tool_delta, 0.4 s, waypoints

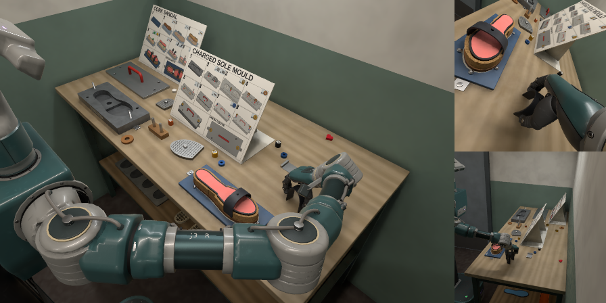R 206 731 592, 0 100 0, -54 1 84, 57, tips 15 12 124, 23 84 126, 6 83 126, -10 40 66, -21 39 59. Base. Camera 772, 0 68 74, 100 1 0

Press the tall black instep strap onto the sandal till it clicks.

R500500500500500500481t501521497i500490499m500489498r500500497l501500498 B500500500
